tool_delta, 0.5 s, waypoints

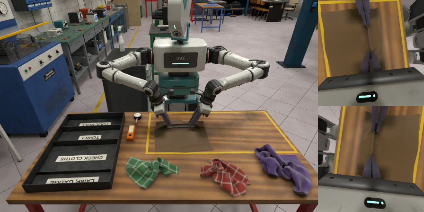R 39 671 883, 34 93 13, -1 15 -99, 2. L 168 671 882, -34 93 14, 1 -14 99, 8. Base. Camera 1535, -1 53 85, 100 2 0

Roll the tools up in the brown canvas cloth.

R501521497516500506498 L500479497485500495498 B500500500
